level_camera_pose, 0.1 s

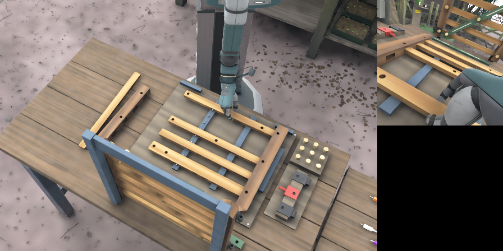R 174 1360 897, 31 93 -18, -48 -1 -88, 13, tips 15 28 124, 15 67 125, 6 45 63. Base. Camera 1397, 0 85 53, 100 0 0
R543840474531593482452499412013t500500500i500500500m500500500 B500500500

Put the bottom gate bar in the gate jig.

R546840473533592480451499413000t501522493i503479493
